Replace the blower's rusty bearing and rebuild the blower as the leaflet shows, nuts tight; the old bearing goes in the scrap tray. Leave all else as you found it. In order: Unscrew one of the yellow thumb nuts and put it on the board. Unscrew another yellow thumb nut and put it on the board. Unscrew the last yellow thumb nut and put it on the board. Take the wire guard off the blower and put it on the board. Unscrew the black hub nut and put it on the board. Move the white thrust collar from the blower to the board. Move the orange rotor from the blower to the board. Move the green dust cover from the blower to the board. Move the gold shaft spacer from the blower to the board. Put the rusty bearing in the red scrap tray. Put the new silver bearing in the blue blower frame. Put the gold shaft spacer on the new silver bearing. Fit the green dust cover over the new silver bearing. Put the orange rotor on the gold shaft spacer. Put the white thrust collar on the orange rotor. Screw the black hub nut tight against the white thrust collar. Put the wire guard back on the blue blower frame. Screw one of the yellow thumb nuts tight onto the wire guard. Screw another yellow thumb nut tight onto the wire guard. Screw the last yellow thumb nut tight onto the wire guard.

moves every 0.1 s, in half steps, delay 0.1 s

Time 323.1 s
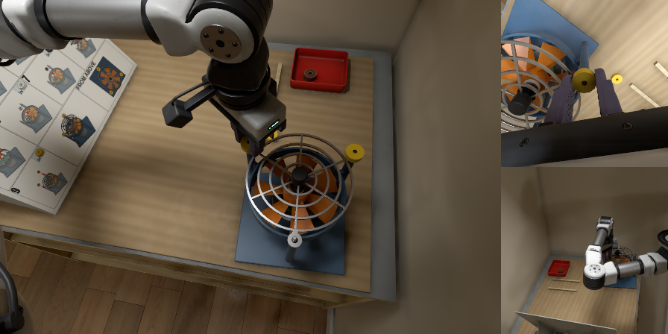C563 R495607312501600500451501587026e407562327

hold
hold
hold
R500500500500500500500
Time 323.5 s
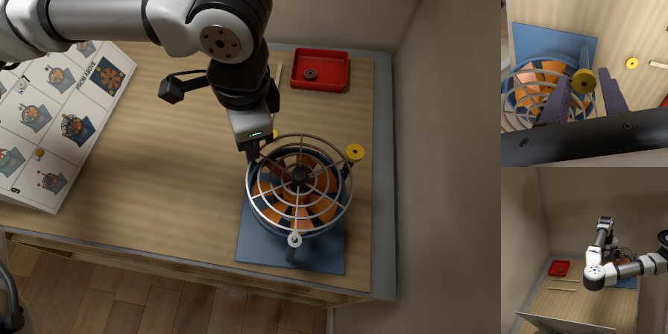C563 R495608312500600500472501596035e406563327

R502498499500492500500
R502500499500452500500
R500500500500406500500
R500500500500380500500e497486499
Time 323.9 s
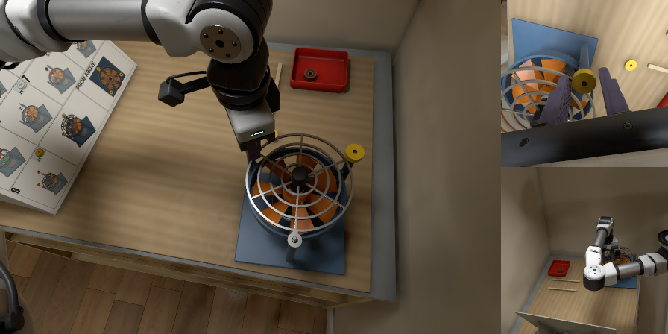C563 R495608312500600500453501588035e406561327

R500498500500376500500
R500500500500376500500
R500500500500376500500
R500500500500376500500
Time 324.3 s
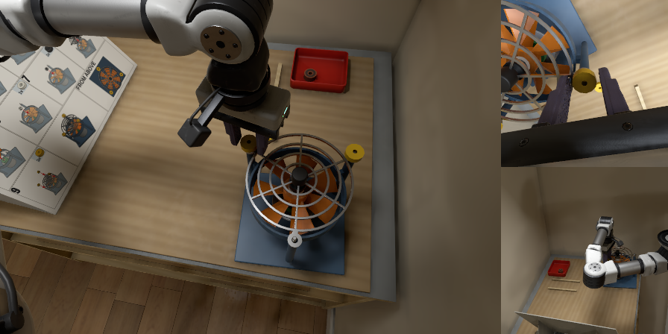C563 R495607312500600500402500521035e406557326

R500500500500376500500
R500500500500374500500
R500500500499374498500
R500500500499376498500e496480495
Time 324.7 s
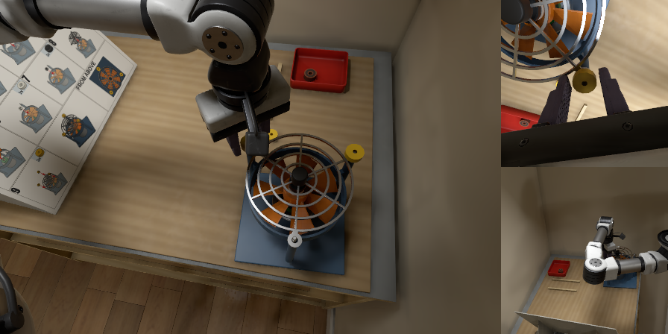C563 R495607312500600501421500438035e406551325

R500500500500376500500
R500500500500376500500
R500500500500376500500
R499500498500376500500
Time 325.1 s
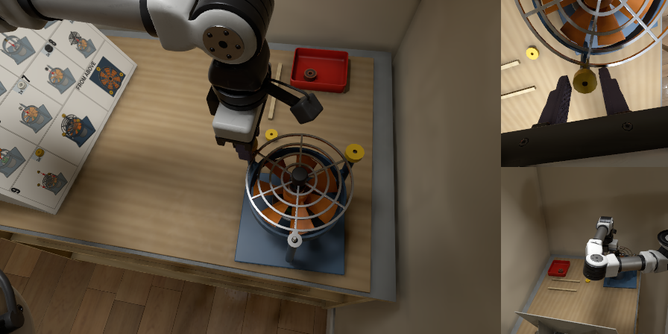C563 R495608312500600501496501400035e406546324

R500500500500374500500
R500500500500374500500e497472492
R500500500500376500500
R500500500500376500500
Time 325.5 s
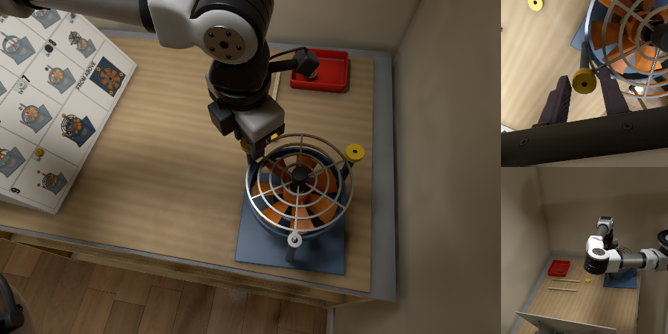C563 R495608312499600500581501442035e406540323

R502498499502376499500
R500500500502376499500e499492498
R500500500500376500500e499506503
R501500502499374498500
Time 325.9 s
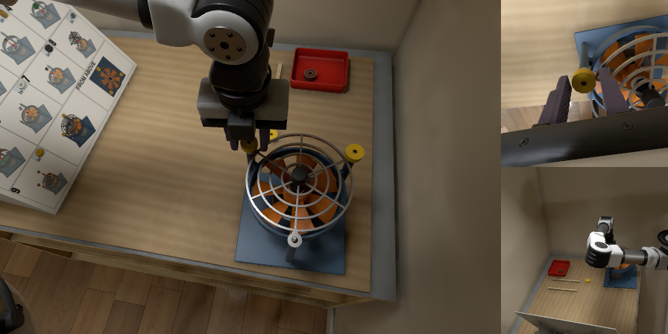C563 R495607312499600500599500513035e406536322

R501500502500382500465
R500500500500424500500
R500500500500470500500
hold
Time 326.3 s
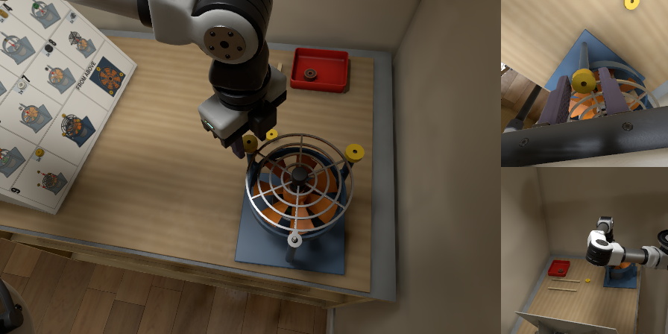C563 R495607312500600500569500572027e407531320

R501500502500500500500
hold
hold
hold
R501500502500548500500e498522507
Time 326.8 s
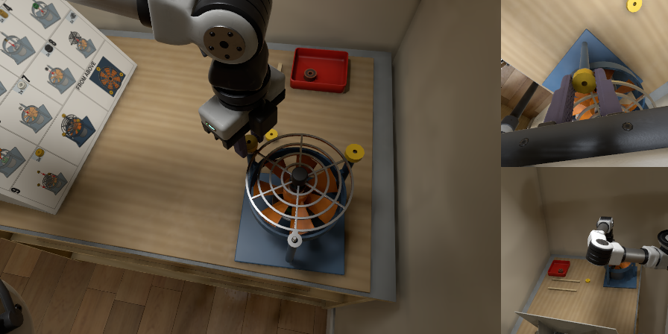C563 R495607312500600500569500572026e407531320

R501500502500596500500
R501500502500622500500
R501500502500624500500
R501500502500626500500
